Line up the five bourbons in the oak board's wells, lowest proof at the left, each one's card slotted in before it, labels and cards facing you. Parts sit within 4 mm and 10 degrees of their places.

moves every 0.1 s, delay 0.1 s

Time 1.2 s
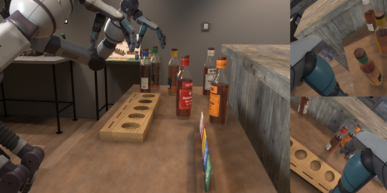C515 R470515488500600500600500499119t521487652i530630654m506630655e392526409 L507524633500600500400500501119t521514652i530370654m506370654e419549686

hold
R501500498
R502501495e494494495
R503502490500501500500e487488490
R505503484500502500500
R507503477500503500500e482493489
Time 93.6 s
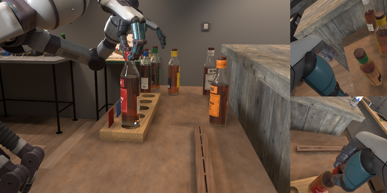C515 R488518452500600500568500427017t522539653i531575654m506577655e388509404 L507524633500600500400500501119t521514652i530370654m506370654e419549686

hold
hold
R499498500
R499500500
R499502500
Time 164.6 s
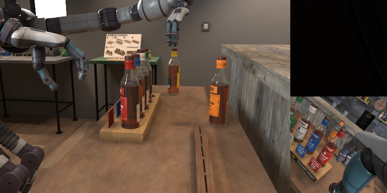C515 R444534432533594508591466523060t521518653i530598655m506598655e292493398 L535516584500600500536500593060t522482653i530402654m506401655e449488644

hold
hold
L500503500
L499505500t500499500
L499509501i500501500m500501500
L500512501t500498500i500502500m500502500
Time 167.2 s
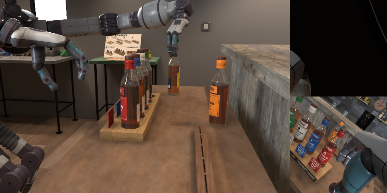C515 R444534432533594508591466523060t521518653i530598655m506598655e292494398 L535529584500600500535500593022t521465654i530422655m506423655e449495648

Lt501486496i500511497m500503498
Lt502475493i500517495m500506497
Lt502477493i500515495
Lt502476492i499516494m501507497
L500499500
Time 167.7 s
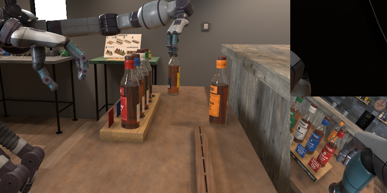C515 R444534432533594508591466523060t521518653i530598655m506598655e292494398 L535529584500600500535500593018t522463653i531425655m505424654e449495648

L500497500m501508497
L500493500
L500489500t503473491i499517493m500509496
L499485499t503470489i499520492m500510495
L498482499500499500500t504467487i499522491m501511495
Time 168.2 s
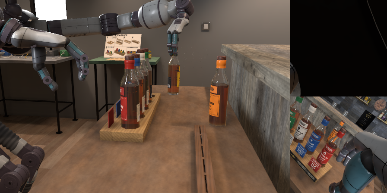C515 R445534432533594508591466523060t521518653i530598655m506598655e292494398 L535528584500600500536500593018t522462653i530425655m506424654e449494647

L498480498500496500500m501511495
L497481497500494500500
L496486497500492500500
Re500499500 L495491496500490499500e494497518
L495493496500489499500
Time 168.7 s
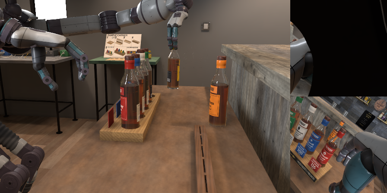C515 R445534432533594508591466523060t521518653i530598655m506598655e292494398 L534520583499600501528500596017t522462653i529425654m505424654e448491649

L495493495499488500500
L494493494499487500500
L494493494499486500500e491496521
L493492493499484499500
L493491492499483499500
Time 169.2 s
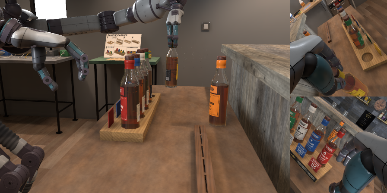C515 R445534432533594508591466523060t521518653i530598655m506598655e292493398 L532518580499600501505499600017t522462653i529425654m505424654e444491659

L492493492499483500500t502468488
L492494492500484500500
L492496492500484500500e491492517
L492496492499484499500
L492496492499483499500
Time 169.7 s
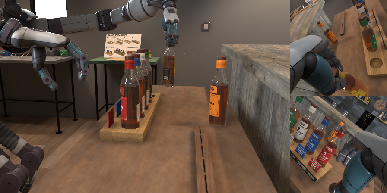C515 R445534432533594508591466523060t521518653i530598655m506598655e292493398 L528516575499600501474499597017t521462653i529425654m505424654e440488669

L492496492499483499500
L492498492500483500500e492488510
L492498491500484500500
L492496491500484499500
L492497492500484499500
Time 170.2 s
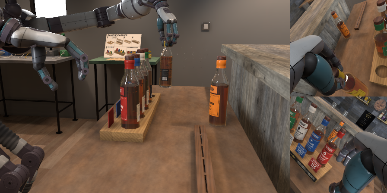C515 R445534432533594508591466523060t521518653i530598655m506598655e292493398 L524516571499600500446499584017t521462653i529425654m505423654e436483674

L492497492500483499500e495486503
L492497492500483500500
L492497491500484500500e496484499
L492497491500484500500
L491497491500483499500
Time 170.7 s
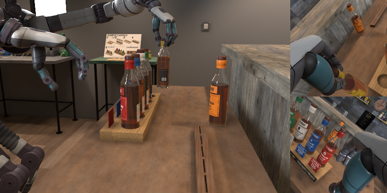C515 R445534432533594508591466523060t521518653i530598655m506598655e292493398 L520516567500600500423500564017t521462653i529425654m505423654e434476675

L491497491500483499500
L492497491500484500500e500484491
L493497491500484500500
L493497491501483500500
L493497491501483500500
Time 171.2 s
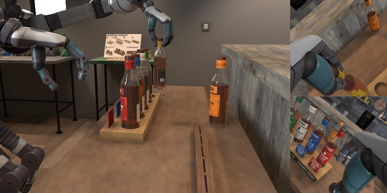C515 R445534432533594508591466523060t521518653i530598655m506598655e292494398 L516516562500600499407500537017t521462653i529425654m505423654e433469672

L492497491501484499500
L491497491500484499500e502485485
L491496491500483500500
L492496491501483500500
L492497490501484500500
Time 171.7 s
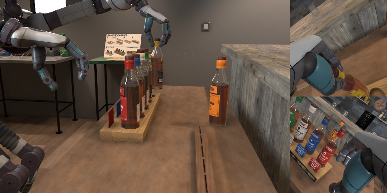C515 R445534432533594508591466523060t521518653i530598655m506598655e292493398 L512516557500600499400500503017t521462653i529425654m505423654e435461662

L492497491501484500500
L492497491501483500500e504488478
L492496491501483500500
L492496491500485500500
L493496492500486500500e503491479
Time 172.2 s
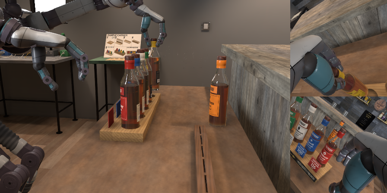C515 R445534432533594508591466523060t521518653i530598655m506598655e292493398 L509515553500600500403500475017t521462653i529425654m505423654e437457654

L494496493501486500500
L494496494501487500500
L494497494501489500500
L494497495500490500500
L495497495500490500500
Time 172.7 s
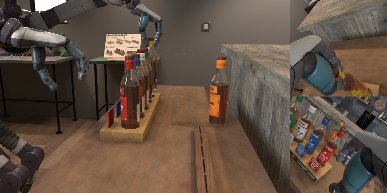C515 R445534432533594508591466523060t521518653i530598655m506598655e292493398 L505515549501600500412500453017t521462653i529425654m505423654e439455644

L496498496501491500500t502469488m501513495e501495486
L496501497501493501500
L496504497500495501500
L498506499500497500500
L499506500
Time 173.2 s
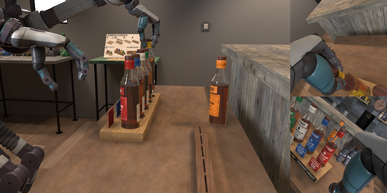C515 R445534432533594508591466523060t521518653i530598655m506598655e292493398 L503516547500600500420500440017t521462653i529425654m505423654e440454638

L500504500
L500502500
hold
hold
hold
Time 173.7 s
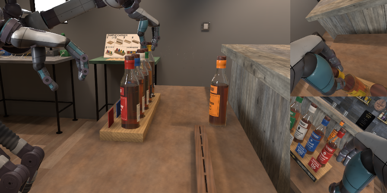C515 R445534432533594508591466523060t521518653i530598655m506598655e292493398 L503519547500600500420500439017t521462653i529425654m505423655e441456638

hold
hold
L499497500
hold
hold
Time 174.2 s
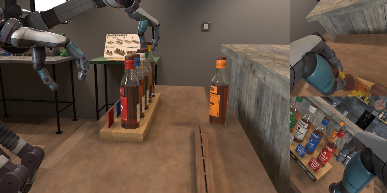C515 R445534432533594508591466523060t521518653i530598655m506598655e292493398 L503519547500600500420500440017t521462653i529425654m505423655e441456638

L499498500
hold
L500499500
L500500500
L500500499i500521492m501513493
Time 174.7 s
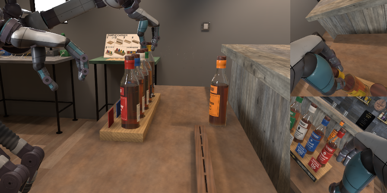C515 R445534432533594508591466523060t521518653i530598655m506598655e292493398 L503520547500600500420500440017t521462653i529425654m505423655e441456638

L500500499
L500499500500501501500
Le499498500
L500497500500500500500
hold
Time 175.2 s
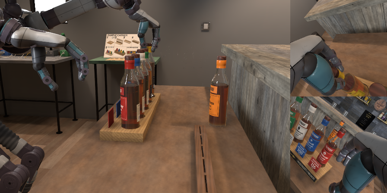C515 R445534432533594508591466523060t521518653i530598655m506598655e292493398 L504521547499600500420499440016t521462653i531427654m505423654e441456638

hold
hold
L499498500
hold
L499498501500499499500
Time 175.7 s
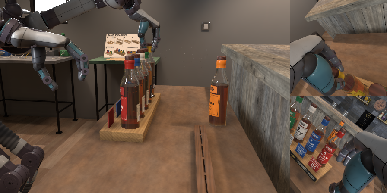C515 R445534432533594508591466523060t521518653i530598655m506598655e292493398 L504521547499600500420500440016t520462653i531427654m505423654e441456638

hold
L499497500499499500500
L499497500499499500500
L499498500500498499500
Lt504469488i498519492m501514493
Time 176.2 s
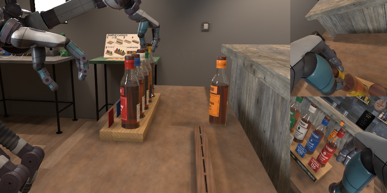C515 R445534432533594508591466523060t521518653i530598655m506598655e292493398 L504521547500600499421500439016t520461653i531427654m505423654e441456638

L500497499
hold
hold
hold
hold
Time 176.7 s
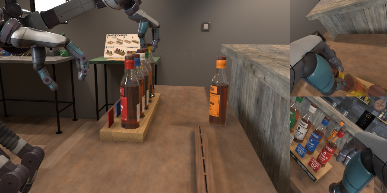C515 R445534432533594508591466523060t521518653i530598655m506598655e292493398 L504521547501600499422501438016t520462653i530427654m505423654e441456637

L499498500
hold
L500498499t505468488
L500498499
L499499500
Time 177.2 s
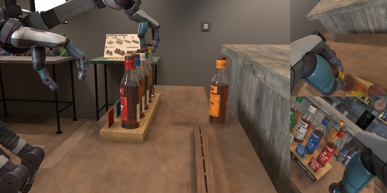C515 R445534432533594508591466523060t521518653i530598655m506598655e292493398 L504521546501600499422501438016t520462653i530427654m505423654e441456637

L499499500
L499499500
L499500500
L499501500
hold
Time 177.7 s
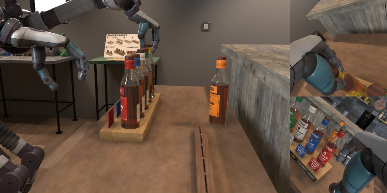C515 R445534432533594508591466523060t521518653i530598655m506598655e292493398 L504522546501600499422501438016t521462653i530427654m505423654e441457637

L500499500
hold
L499498500
hold
hold
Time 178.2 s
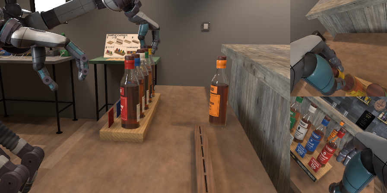C515 R445534432533594508591466523060t521518653i530598655m506598655e292493398 L504523546501600499422501438016t521462653i530427654m505423654e442457637

L500498500
L500499500
L499501500
L499501500
L499502500e500499500
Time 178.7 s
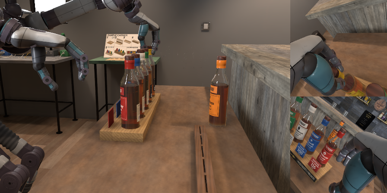C515 R445534432533594508591466523060t521518653i530598655m506598655e292493398 L504524546501600499422501438016t521462653i530427654m505423654e442458637

L499502500
L499501500
L500500500t506468488
L500499501
hold
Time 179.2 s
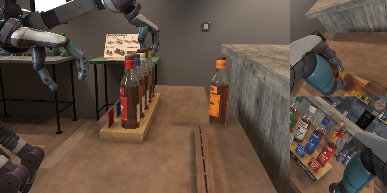C515 R444534432533594508591466523060t521518653i530598655m506598655e292493398 L504525546501600499422501438016t521462653i530427654m505423654e442458637

hold
hold
L500501500500499500500t502483495i499510496m501507497
Lt499500500i500501500m500501500
L499501500500500500500t500501500i500499500m500499500
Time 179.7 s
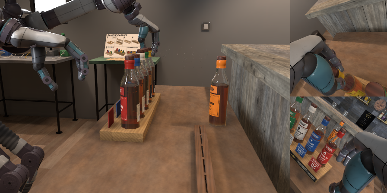C515 R444534432533594508591466523060t521518653i530598655m506598655e292493398 L504526547501600499422501437016t522462653i530427654m505424653e442458637

hold
L500501500t500500499i500499500m500499500
Li500499500m500499500
Lt500504500i500495500m500495500
Lt500508500i499488500m500490500
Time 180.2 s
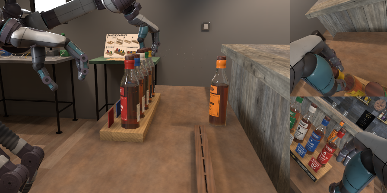C515 R444534432533594508591466523060t521518653i530598655m506598655e292493398 L504526546501600499422501437021t521465653i531424654m505422654e442458637

Lt500511500i499483499m501487500
Lt500511501i499484500m501488501
Lt500510500i500489500m501489500
L500500500t500508501i500493501m500492501
Lt500505500m500496500
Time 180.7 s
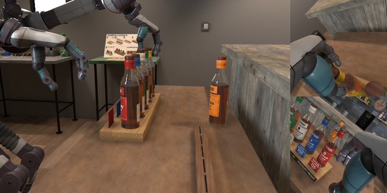C515 R444534432533594508591466523060t521518653i530598655m506598655e292493398 L504526546501600499422501437052t521477653i530405654m506406654e442458637

hold
hold
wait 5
L501500500
hold
hold
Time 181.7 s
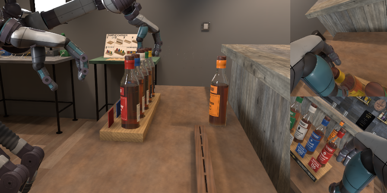C515 R444534432533594508591466523060t521518653i530598655m506598655e292493398 L504526546501600499422501437060t521482653i530402655m506402654e442458637

hold
L500498499
L500494499
L500490500
L500486501
L500482501e495489500
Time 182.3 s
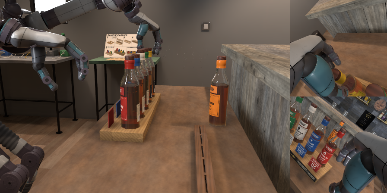C515 R444534432533594508591466523060t521518653i530598655m506598655e292493398 L504523546501600499422501437060t521482653i530402655m506402654e442458637

L500477500
L500472500
L499470501500501500500t500501500i500499500m500499500
L492473504500505500500e490486510
L485478509500510500500
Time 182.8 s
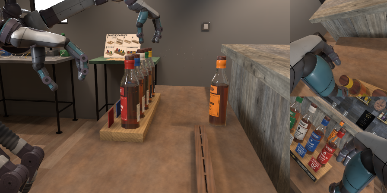C515 R444534432533594508591466523060t521518653i530598655m506598655e292493398 L503509547501600499421501438061t521483653i530401655m506401654e439452637

L479487513500514500500t500503500i500498500m500497500
L477494514500516500500t500501500i500499500m500498500
L477500515500516501500t500504500i500496500m500496500
L477501515500516501500t500501500i500499500m500499500e488501535
L477500513500516501500t500504500i500496500m500496500
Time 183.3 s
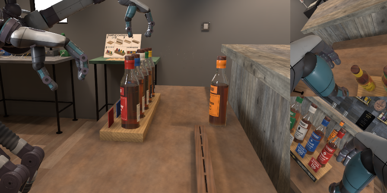C515 R444534432533594508591466523060t521518653i530598655m506598655e292493398 L491505554501600499407501464067t521486653i530398655m506398654e432449656

L476499513500517500500t500501500i500499500m500499500
L476500513500517501500t500505500i500496500m500496500
L477500514500516501500t500501500i500499500m500499500
L477500514500516501500t500505500i500496500m500496500e485507532
L477500515500516501500t500501500i500499500m500499500
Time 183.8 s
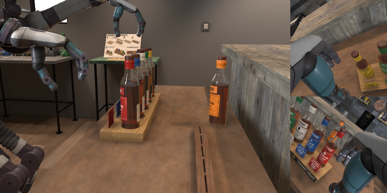C515 R444534432533594508591466523060t521518653i530598655m506598655e292493398 L479505561502600500400501491073t521489653i530395655m506395654e427452670

L478500515500516501500t500505500i500495500m500496500
L479500514500515501500t500501500i500498500m500499500
L480500513500514501500t500505500i500495500m500495500
L482500511500513501500t500502500i500499500m500498500e485508523
L485500509500511501500t500504500i500497500m500496500
